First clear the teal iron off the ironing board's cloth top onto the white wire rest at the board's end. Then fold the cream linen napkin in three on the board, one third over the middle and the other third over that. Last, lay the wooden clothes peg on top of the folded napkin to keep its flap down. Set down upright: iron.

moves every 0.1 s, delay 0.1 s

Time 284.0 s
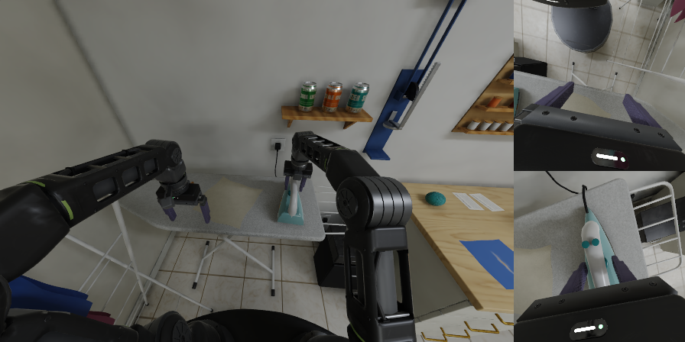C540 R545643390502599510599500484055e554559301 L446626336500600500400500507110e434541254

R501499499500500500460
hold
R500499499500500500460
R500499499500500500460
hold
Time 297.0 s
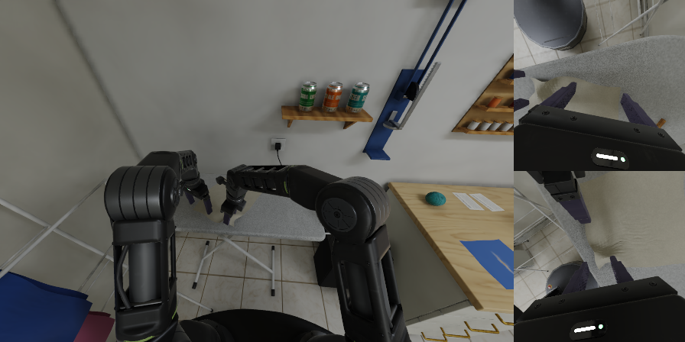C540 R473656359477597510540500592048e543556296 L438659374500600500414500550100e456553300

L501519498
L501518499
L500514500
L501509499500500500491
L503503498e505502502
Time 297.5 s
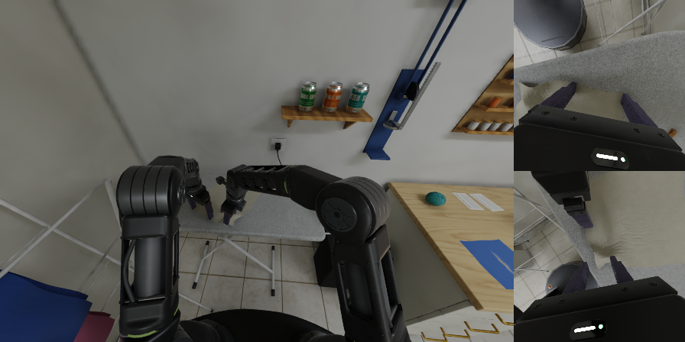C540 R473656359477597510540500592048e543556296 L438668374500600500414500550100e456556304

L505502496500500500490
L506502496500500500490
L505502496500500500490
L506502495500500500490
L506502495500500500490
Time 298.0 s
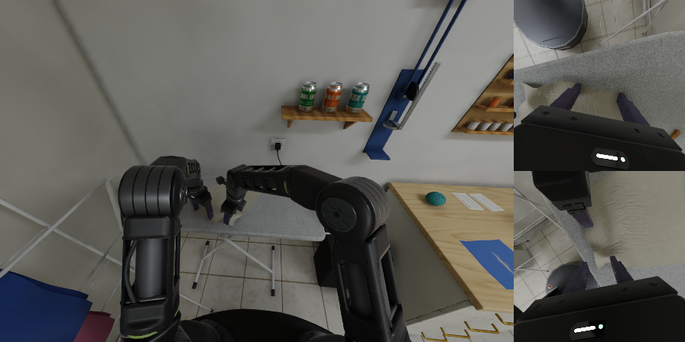C540 R473656359477597510540500592048e543556297 L440668373500600500414500551078e457555303

L506502495500500500490
L506502496500500500490
hold
L502501498
L502495498
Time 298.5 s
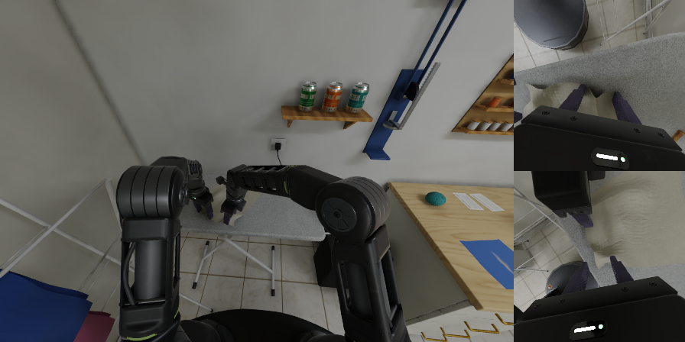C540 R473656359477597510540500592048e543556297 L442668372500600500414500551061e458554302

L502487498
L501477498
L501473499500503501487
L500482499500520501500
L500494499500538500500
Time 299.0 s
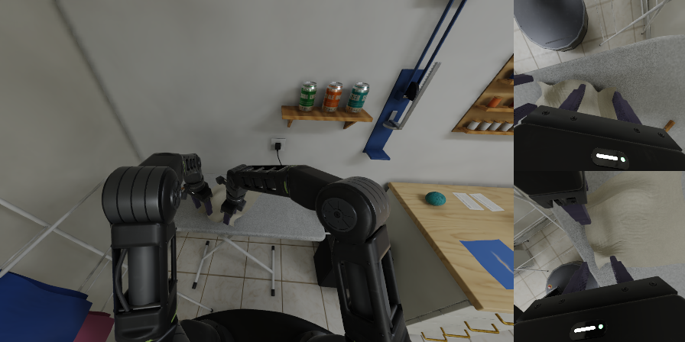C540 R473656359477597510540500592048e543556296 L442659372499600500417499556061e457552298

L500500499499546500500e489500500
L501500499500548500500
L501499499500548500500
L500498499500547500500
L501499499500547500500
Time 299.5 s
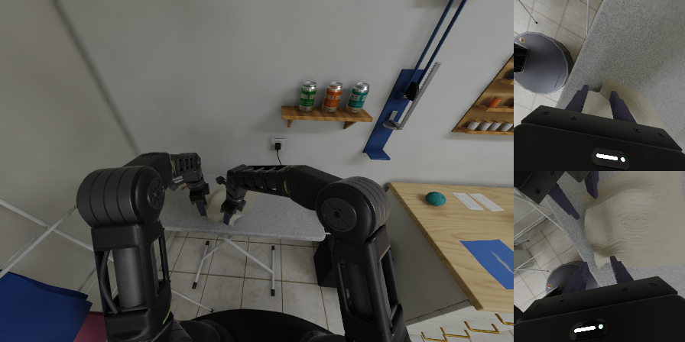C540 R473656359477597510540500592048e543556296 L442659372500600500490500599048e450551297

L501499499500544500500
L501499499500528500500
hold
L501499499
hold
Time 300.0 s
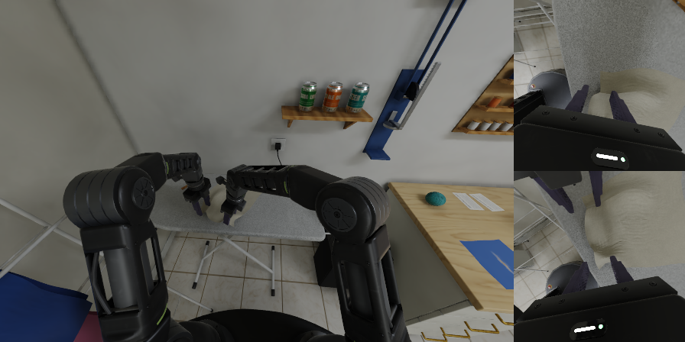C540 R473656359477597510540500592048e543556296 L442659372500600500540500592048e446551297

R499500500 L501500500
R492503504498500496500 L502503504e507503506
R486508507497500493500 L503506508
R489514506498499495500 L503511506
R495518502499500498500 L501515501
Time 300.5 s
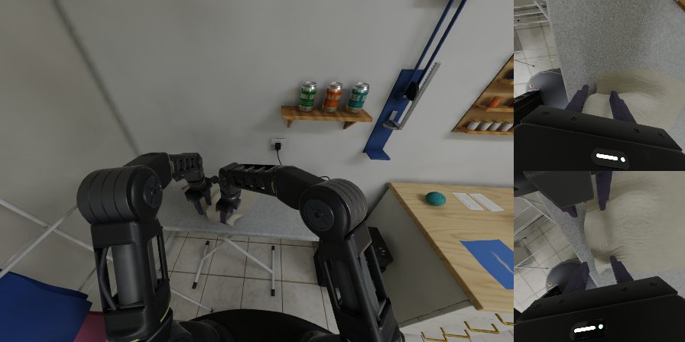C540 R469659362483598507540500592048e537560299 L443661374500600500540500592048e448553299

R500518499 L501515499
R501517499500500500488 L501513499501500500488
R501510501 L502507500
R502503502501500500476 L502502501500500500476
R502499501 L502499501
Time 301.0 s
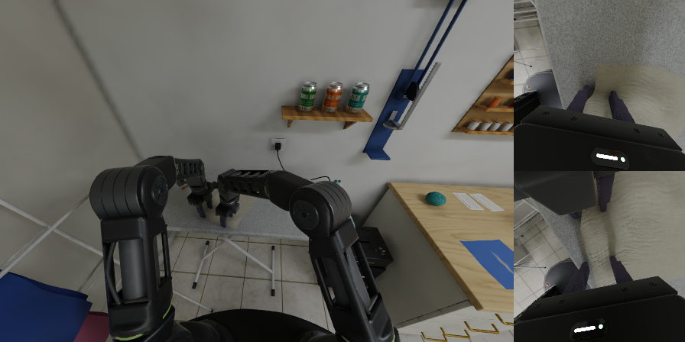C540 R468667362485599506540500592042e533565303 L443668375500600500540500592041e448555302

R502499501500500500474 L502499501500500500476
L502499501
R501499500
hold
R501499500 L501500500
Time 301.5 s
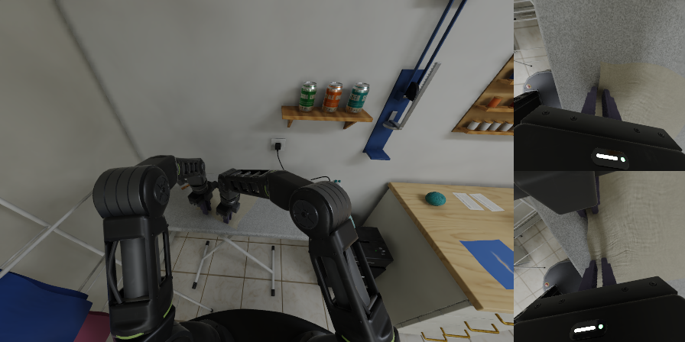C540 R469667363485599507540500592012e533566303 L443667375500600500540500592014e449555303

R501499500500500500488 L501500500500500501493
L501500500500500501493
L501501500500500500495
R501500499 L501502500500500500495
L501502500501500500495
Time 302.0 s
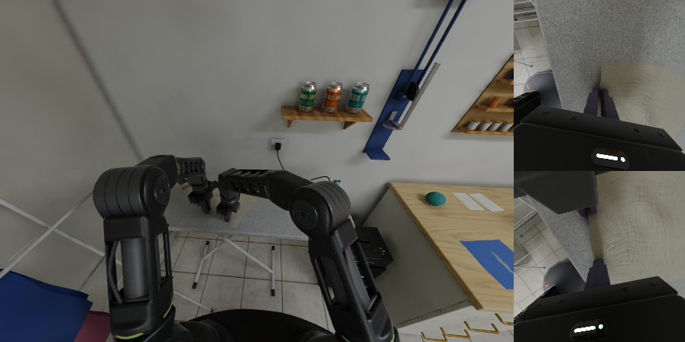C540 R469667364485599507540500592000e533566304 L443667376500600500540500592009e449555303

hold
hold
hold
R500488500500500500540e499495495 L501502500498500498500
R499479499500500499540e498494493 L501501500496500495500
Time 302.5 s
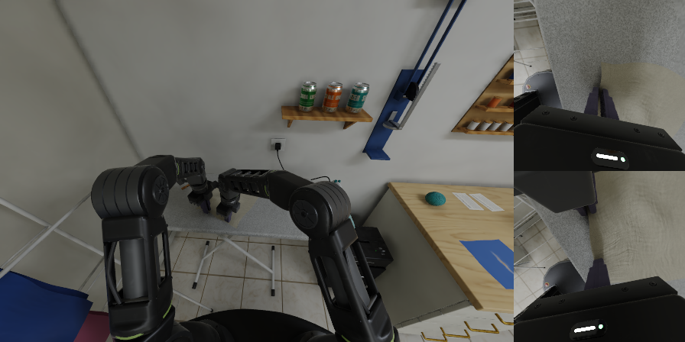C540 R469667364485599506540500592000e533566304 L443666376501600500540500592008e448555303

R499480499498500494540e490502497 L501501500494500492500
R500487498495500490540e480513502 L501500499493499489500
R500491498495500490540e479515504 L500499499493499488500
R501494498497503492540 L500498499493500489500
R501496498498518496540 L501499499494500492500
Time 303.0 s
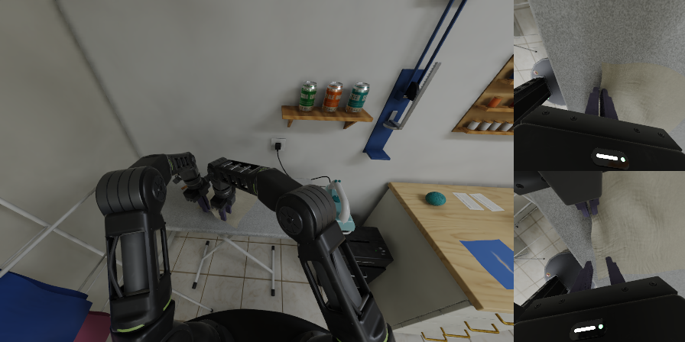C540 R469658363498600501540500592035e527568302 L444665376518598489540503592006e444560307

R501499499499535499540 L501500498496500494500
R501499499500542500540 L501500498
R501499499500543500540
R501499498500544500533
R501499499500544500500
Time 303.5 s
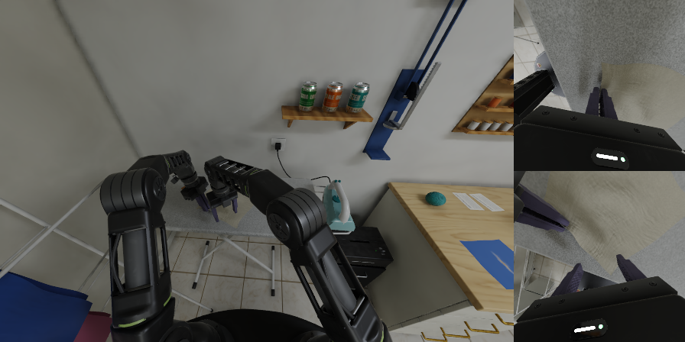C540 R469658363500600500589500546080e522569300 L444664376525596485540504592005e441564310

R500499499501543500500
R501499499501543500500
R501499499500544501500
R501500499500541501500
R501500499500525500500
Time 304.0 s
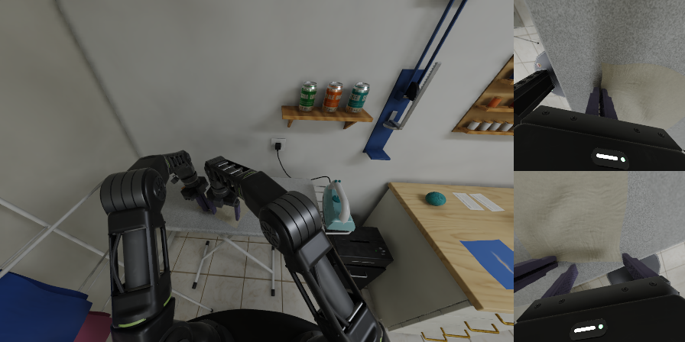C540 R469658363500600500594500465100e518568297 L444664376525596485540504592005e441564311

hold
R501499499500501500500
hold
R501501499
R501508499 L501500497499500500500
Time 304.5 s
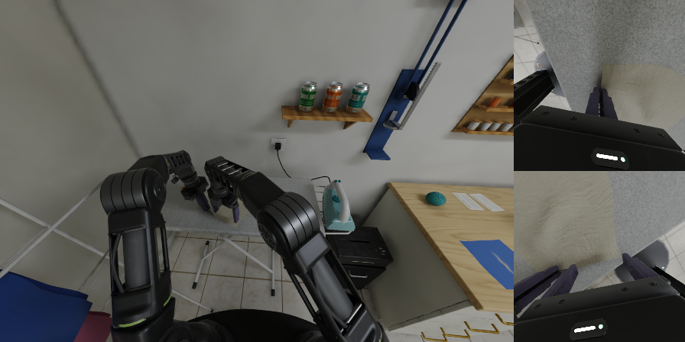C540 R469658363500600500588500452100e517569297 L444664376525596485540504592005e441564310

R501516499 L501498497
R501519499 L501498498
R501518499 L501498498
R500514499 L500499498500500501490
R500509499500500500490 L500499498
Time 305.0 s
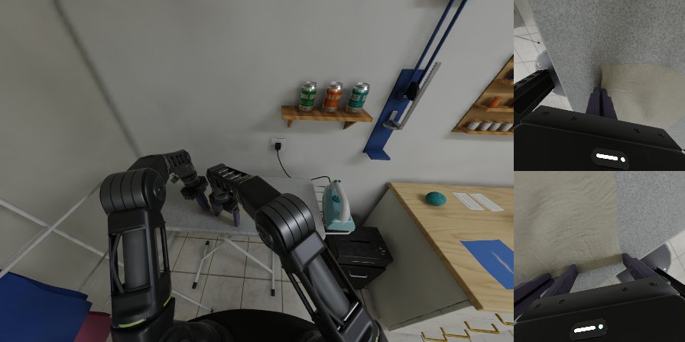C540 R469667363500600500588500452100e516571298 L444664376525595484540505592004e441564310

R499504500
R497503501500500500480
R496502502
R496502502500500500490
R496502501500500500490
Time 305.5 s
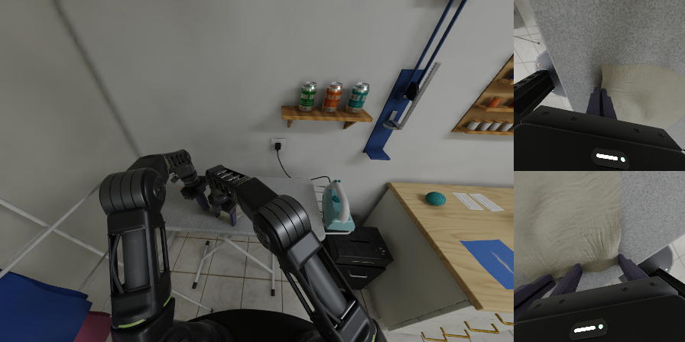C540 R467668364500600500588500452079e515573299 L443663376525596484540505592003e441564310

R495502502500500500490
R496502502500500500490 L501501498499500500500
R496502502500500500490
hold
R500501499
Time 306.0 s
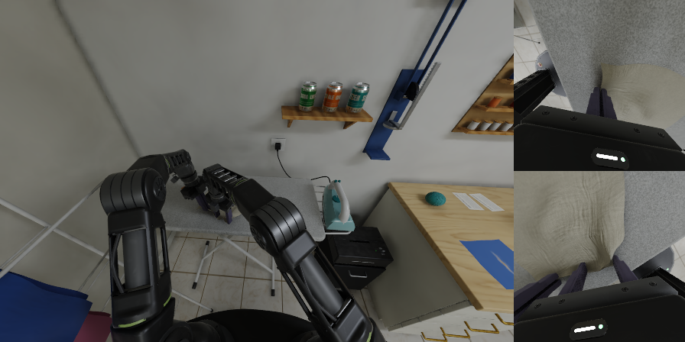C540 R464668366500600500588500452057e513576300 L444663376525595484540505592003e441564311

R501495499
R501487499
R504476497
R507471496500496500503
R506481496500478500500
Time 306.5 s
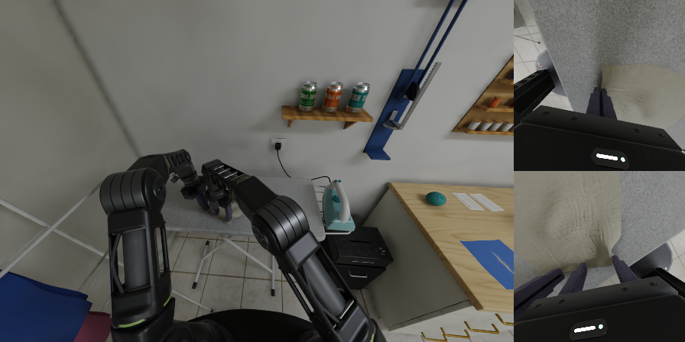C540 R465661365500600500588500453058e514574299 L444663376525595484540505592003e441564310

R503494498500459500500
R501499499500450500500
R501499499500449500500
R501499499500449500500
R501499499500448500500
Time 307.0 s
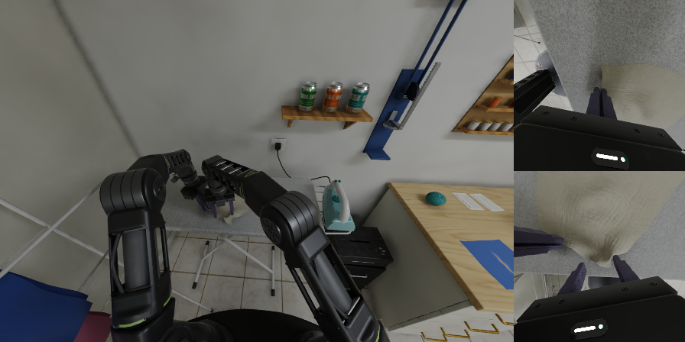C540 R466658364500600500595500531061e519571300 L444663376525595484540505592003e441564310

R501499499500448500500
R501500499500452500500
R500499499500470500500
R501499499
hold
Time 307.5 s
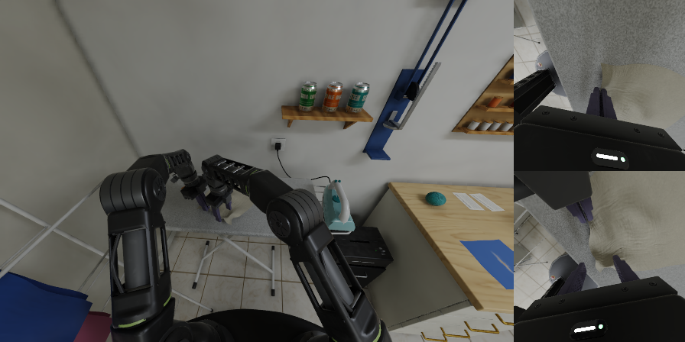C540 R466658364500600500548500588061e522573303 L444663376525595484540505592003e441564310

hold
R500500503502500503500
R499501506503500505500
R499503507503500506500
R498505507503500506500
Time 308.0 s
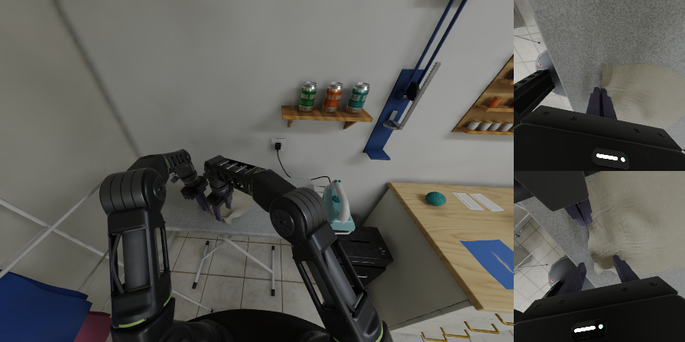C540 R465659366495600502548500588061e524571304 L444663376525595484540505592003e441564310

R499509504
R500511501501500501492
R502512498
R504509496500500500483
R505506497
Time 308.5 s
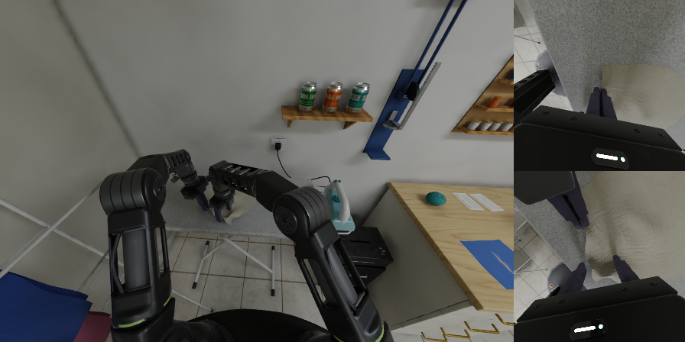C540 R465664368491600505548500588061e526572305 L444663376525595484540505592003e441564310

R504504498500500500476
R502503498
R501502498501500500490
R500501497501500500490
R499500496500500500486
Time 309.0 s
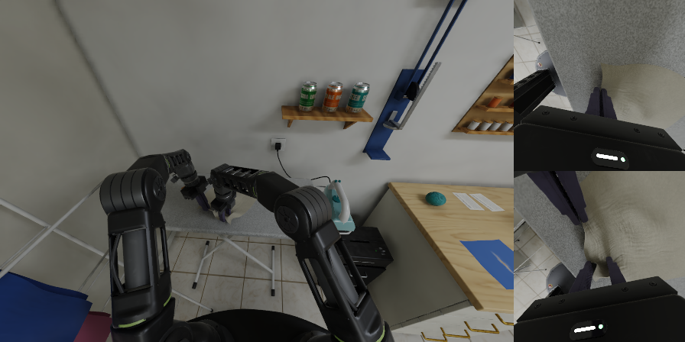C540 R466667367492600505548500588028e526571305 L444663376525595484540505592003e441564310

R498499496
R497499496500500500491
R498499495500500500491
R500499495500500500495
R501499496500500500495
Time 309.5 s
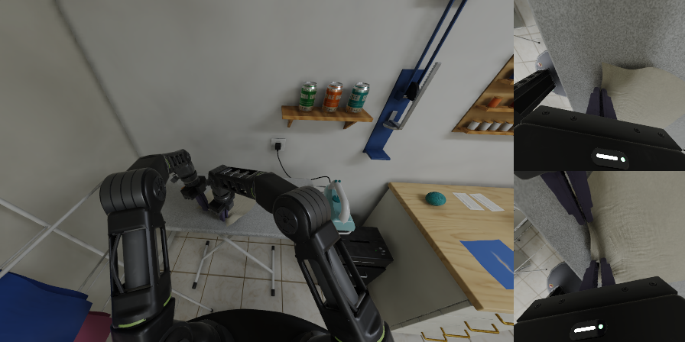C540 R465666365492600505548500588008e526571304 L444663376525595484540505592003e441564310

R503499498500501500500
R504498498
R505496498 L499501499
hold
hold
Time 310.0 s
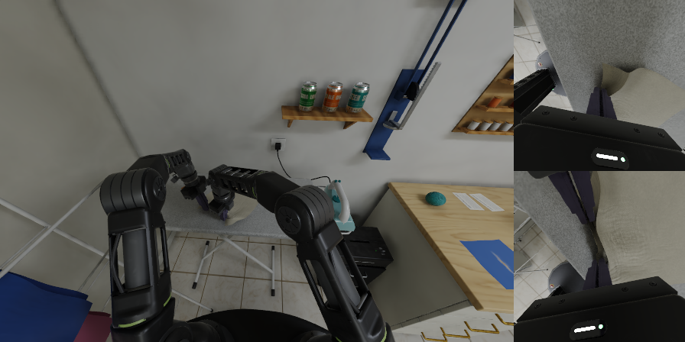C540 R465665364491599505548500588002e527569303 L444663376525595484540505592003e441564310

hold
hold
R501499499 L500501498
R502495499500499500500 L499498499501500502500
R504488499500496500500 L498492500502501506500
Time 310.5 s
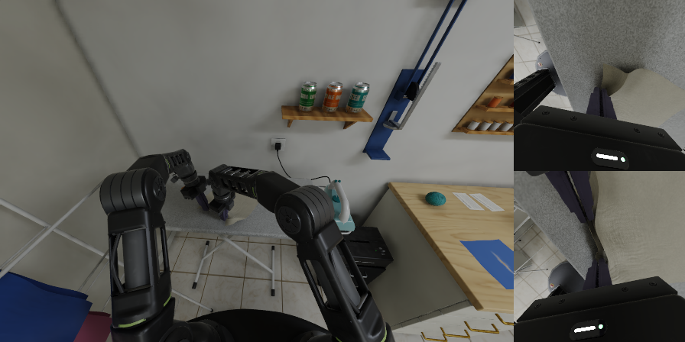C540 R465665364491600505548500588002e527569303 L444663376525595484540505592003e441564310

R506482500500495500500 L497487500504501509500
R508480500500494500500 L498484502505501509500
R508481502500494500500 L498482506505501509500
R508482505500494500500 L498483510506502508500
R509484508500494500500 L498483513507502507500
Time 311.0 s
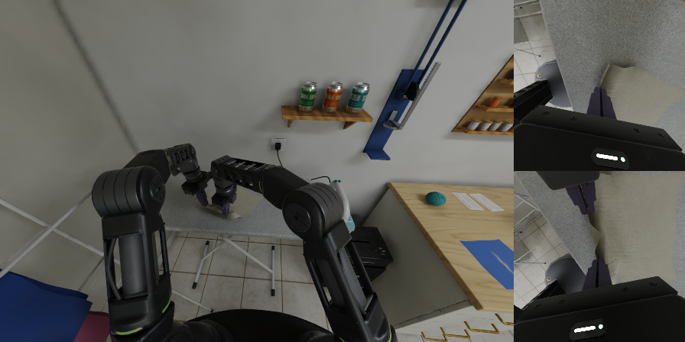C540 R468656366491599504539500592002e530566302 L442656378511599491541504591002e444558306

R509485510500494500500 L498485514506501507500
R507490508 L499488511505501505500
R505496503500499499500 L499494506503500503500
hold
hold
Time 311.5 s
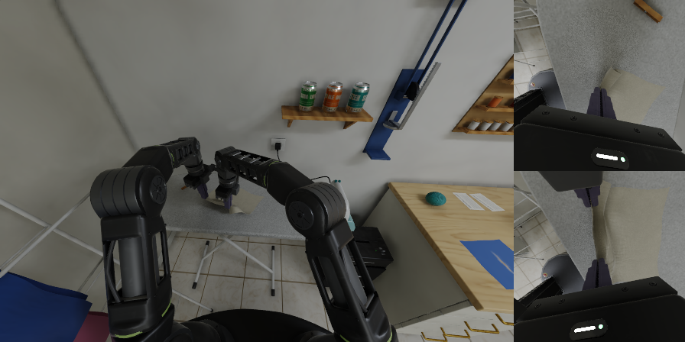C540 R470650370490599504532500595002e532567304 L442650383504600498542500591002e446556303

hold
hold
hold
hold
hold
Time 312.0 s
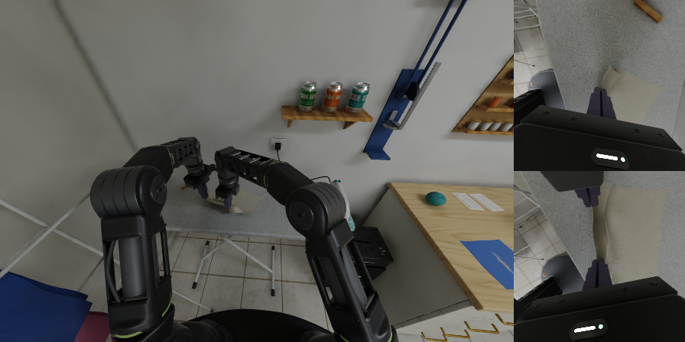C540 R471650370490599504532500595002e532567304 L442650383503600498542500591002e446556304

hold
hold
R506493498499498499500 L502493497500499500500
R509486498499497499500 L506486494499497499500
R512482498500496499500 L510481492499496498500
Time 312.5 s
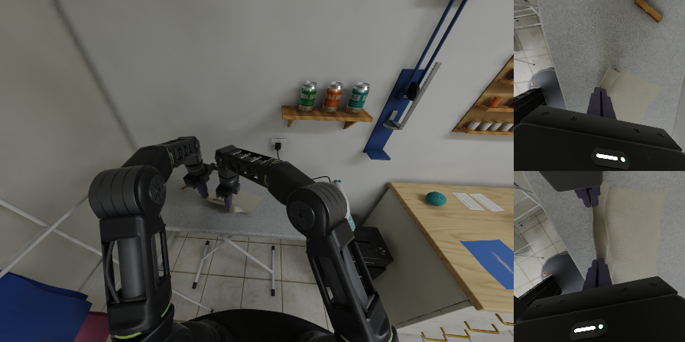C540 R472648370490599503530500595002e532567303 L443649382504600498541500591002e447556303

R514481498500496499500 L512480491499496498500
R515481498500495500500 L514481490499494497500
R516482497500493500500 L515482490499493497500
R516484497500493499500 L515484490499493497500
R514486497499494499500 L513486491499494498500
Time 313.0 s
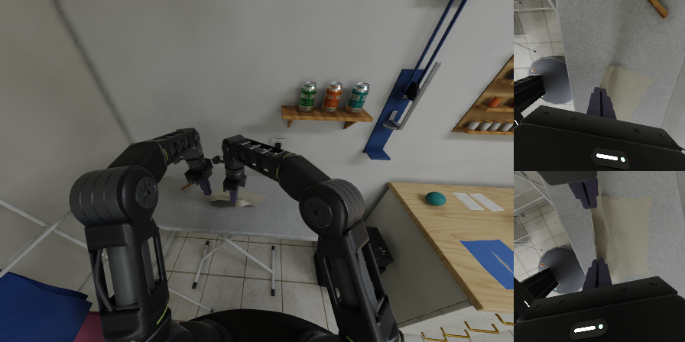C540 R479639369490599503520499598002e538563302 L450639378510600497531500595002e446552298

R509492497 L508491494
R504497499500499500500
hold
L500500499
hold
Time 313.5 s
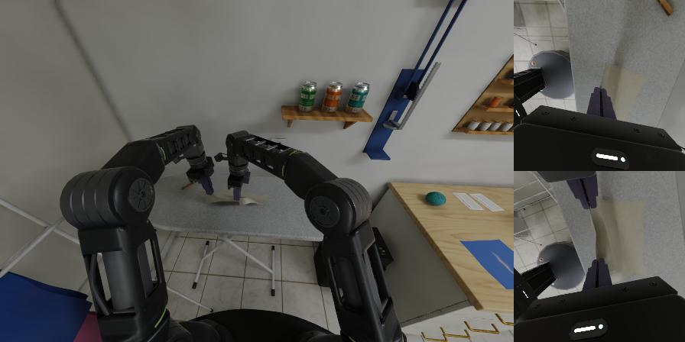C540 R482636369490600502516500599002e540561301 L452636376511599497528500596002e446551295

hold
R501499498
hold
R500499498
hold
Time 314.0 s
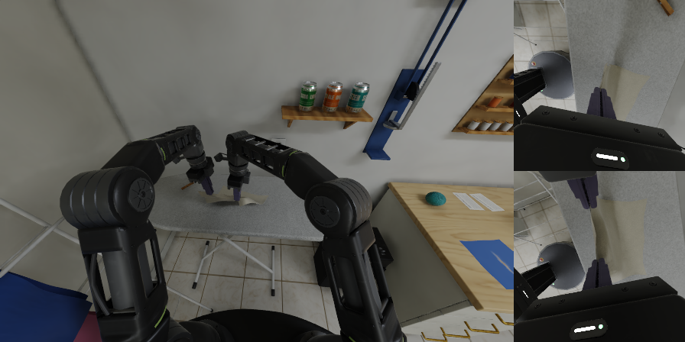C540 R482636369490600502516500599002e540561301 L452636376511599497528500596002e446551296

hold
hold
R510497492500499500500 L509496490500499500500e504495493
R519495486500498500500 L518494483500498500500
R521494486500498500500 L520495484500497500500
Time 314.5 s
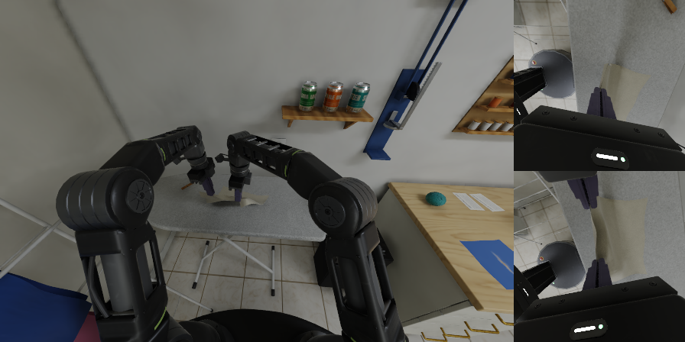C540 R484636367491600501515500599002e542560299 L455636374511599497527500596002e447550294

R517498493500498500500 L516499492499497500500
R512507506498499500500 L511506506498499500500
R509514515497501501500 L508514516497501501500
R506520515496501501500 L505520516496501501500
R504522509495501500500 L504522509496501501500
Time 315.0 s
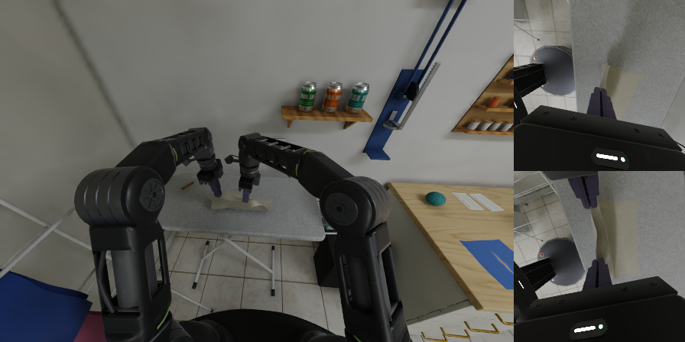C540 R491639369489599498514503599002e546559300 L462639376511599493525504597002e450551296

R501524503495501500500 L502524504496501502500
R501526501495501501500e494515512 L501526502496501502500
R501527501495501501500 L501527502495500502500
R501526501494500501500 L501526502495500502500
R501523501494500501500 L500523501495500502500
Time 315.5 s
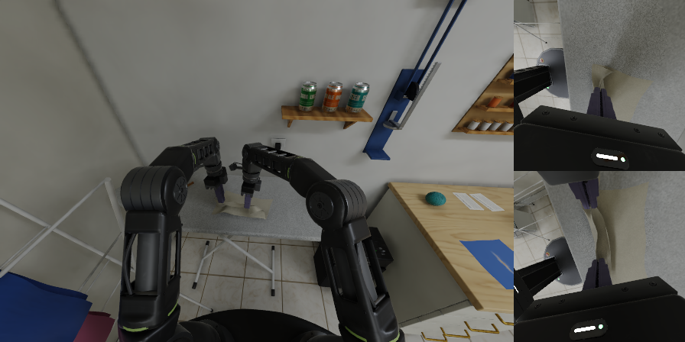C540 R491653371488599488515514598002e543568308 L462654378508598483526514596002e454559308

R501518500495500501500 L500518500495500501500
R501510499 L500509500
L500503499
hold
hold
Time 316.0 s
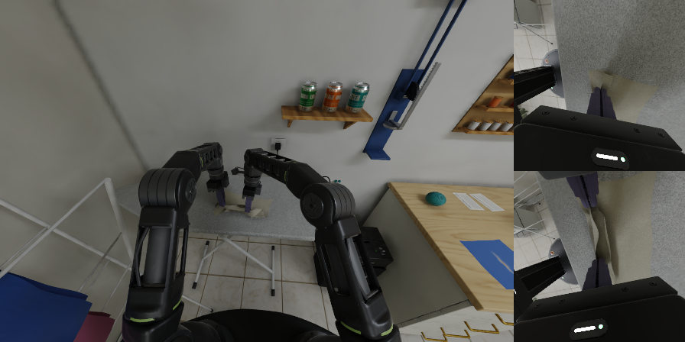C540 R492660371487598482515520597002e542574312 L462660379507597478526520595002e456566314

hold
R502487496502501500500 L503487495502501500500
R503475492505501499500 L505474492505502499500
R504469486507502499500 L506466487507502499500
R503471483508502499500 L505467484507502498500e493473469
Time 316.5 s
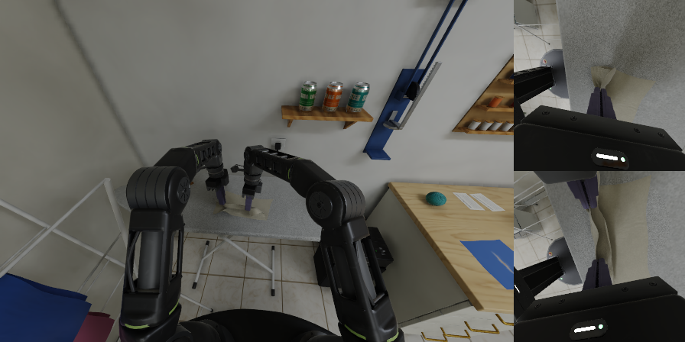C540 R492653369488598487516515598002e544569308 L463653377507598483528514595002e455561309

R501479481509502498500 L503476481508502497500e490475467
R500489479509501498500 L500487479508501497500
R498497475509500498500 L498495476508500498500
R497500472509499498500 L497499473509499497500
R496503469509499498500 L496502468510499497500
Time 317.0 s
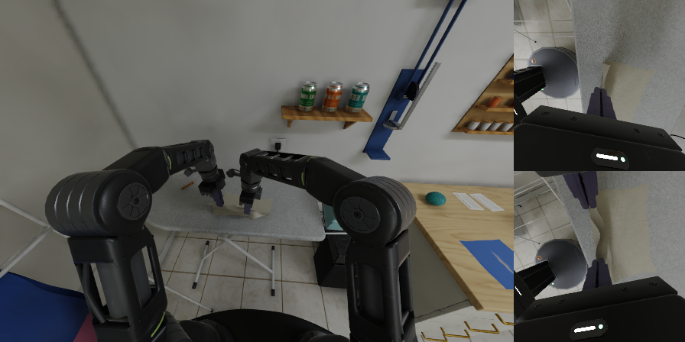C540 R492646358491599505519497598002e549553294 L464644366512599498530498595002e448547291

R494506467509499498500 L494504465509500497500
R494508469508499498500 L494506467508500497500
R495509474506500499500 L495506473506499498500
R497506485504500500500 L498503484
L500500495501500500500
